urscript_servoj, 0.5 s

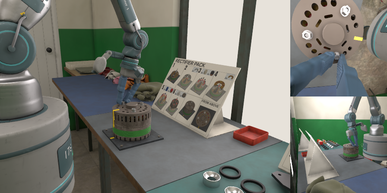R joints -37 31 122 8 41 -77, 326 254 132, -25 -7 -97, -92 -28 26, 12. Torso joints 255. Camera 328 -631 399, 10 96 -27, 99 -11 0
servoj([-0.6501, 0.5367, 2.1379, 0.1450, 0.7152, -1.3361])
rq_move(222)
set_torso([0.255])

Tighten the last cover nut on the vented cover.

servoj([-0.6059, 0.5227, 2.1659, 0.2677, 0.6752, -1.1335])
rq_move(230)
